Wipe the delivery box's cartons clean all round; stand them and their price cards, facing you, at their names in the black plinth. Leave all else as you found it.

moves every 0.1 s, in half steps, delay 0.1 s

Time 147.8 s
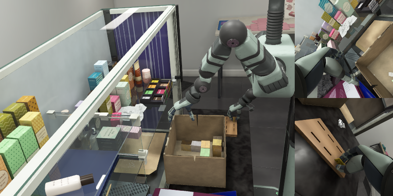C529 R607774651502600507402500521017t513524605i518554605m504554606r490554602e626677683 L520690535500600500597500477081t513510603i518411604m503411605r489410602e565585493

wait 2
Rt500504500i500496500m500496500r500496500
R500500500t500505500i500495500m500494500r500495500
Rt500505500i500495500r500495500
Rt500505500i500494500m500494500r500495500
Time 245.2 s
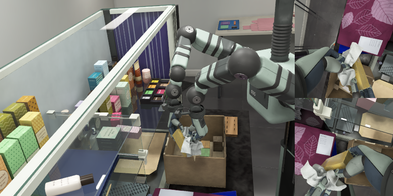C529 R516697507542565436449575543046t513509605i517568605m503568605r490568602e534608580 L525691497454579540436439547000t511465604i518457606m503459607r490462602e564596451

L498508504
L498508502500502500500
L498508502
L496508502502502498500
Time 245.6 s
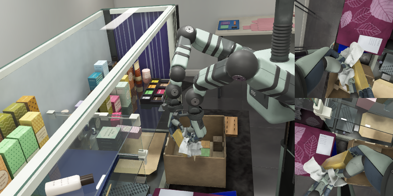C529 R516697507542565436449575543046t513509605i517568605m503568605r490568602e534608580 L524693498455579541436439548000t511465604i518457606m503459607r490462602e563597452

L496508502t505472485
L504498500500500500500
hold
hold
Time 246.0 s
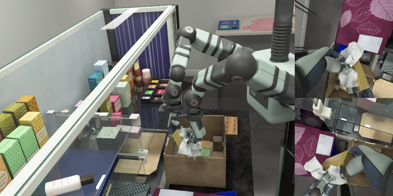C529 R516697507542565436449575543046t513509605i517568605m503568605r490568602e534608580 L524693498455579541436440548000t511465604i518457606m503459607r490462602e562597452

hold
hold
hold
hold
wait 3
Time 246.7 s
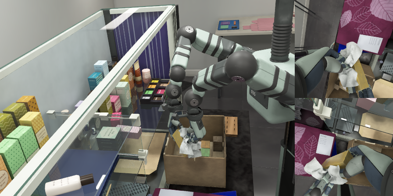C529 R516697507542565436449575543046t513509605i517568605m503568605r490568602e534608580 L524693498455580541436440548000t511465604i518457606m503459607r490462602e562597452

hold
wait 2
L493508480502502500500
L487514465
L504516476502502500500
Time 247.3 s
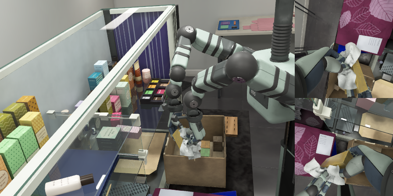C529 R516697508542565436449575543046t514510605i517568605m503568605r490568602e534608580 L522695495456579542436439548000t511465604i518457606m503459606r490462602e562598450

L526516498
L539516509
L537514511
L512506499
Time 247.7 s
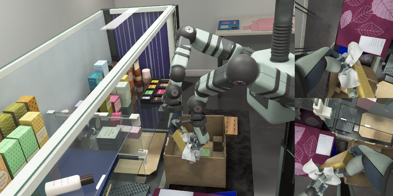C529 R516697507542565437449575543046t513509605i517568605m503568605r490568602e534608579 L528698495456579543437439548000t511465604i518457606m503459606r490462602e562599448

R502498500 L485498487
L470494480
L473494482
L494496502
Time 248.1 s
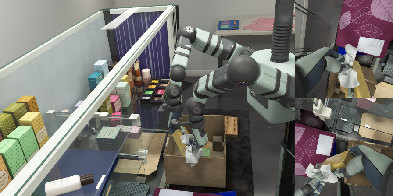C529 R516697507542565436449575543046t514509605i517568605m503568605r490568602e534608579 L523697491457579543437439548000t511465604i518457606m503459606r490462602e562599447

L516496523
L527496534
L522496532
L499492516
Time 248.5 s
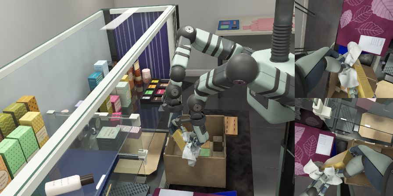C529 R516697508542565436449575543046t513510605i517568605m503568605r490568602e534608580 L527697497456579543437439548000t511465604i518457606m503459606r490462602e562598450

L476488500
L465486493
L467482490
L487474487
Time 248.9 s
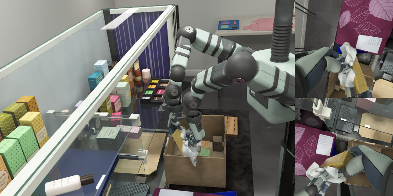C529 R516697507542565436449575543046t513509605i517568605m503568605r490568602e534608580 L521693496457579543437439548000t511465604i518457606m503459606r490462602e562598451

R506498500500496502500 L511470485502500498500
R512494495495474512500 L525478484515502489500
R517492489490450523500 L529492482530506478500
R519492485488442529500 L529498480538508475500
